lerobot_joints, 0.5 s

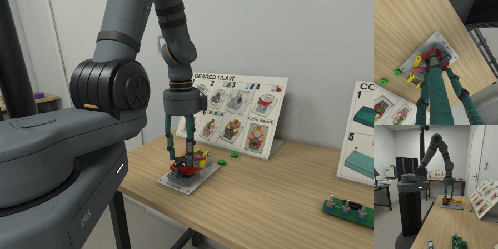R joints -50 -18 21 138 -7 24 94, 254 351 79, 0 -1 -100, -52 -86 0, 57. Torso joints 747. Base. Camera 324 -262 399, -9 94 -34, 100 8 -4
{"j1.pos": -50.0, "j2.pos": -18.3, "j3.pos": 20.9, "j4.pos": 138.4, "j5.pos": -6.7, "j6.pos": 24.3, "j7.pos": 94.0, "grip.pos": 44, "t1.pos": 747.0, "forward.pos": 0.0, "left.pos": 0.0, "turn_left.pos": 0.0}

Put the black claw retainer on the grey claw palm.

{"j1.pos": -50.1, "j2.pos": -18.3, "j3.pos": 21.6, "j4.pos": 138.6, "j5.pos": -6.5, "j6.pos": 23.1, "j7.pos": 94.2, "grip.pos": 35, "t1.pos": 746.9, "forward.pos": 0.0, "left.pos": 0.0, "turn_left.pos": 0.0}
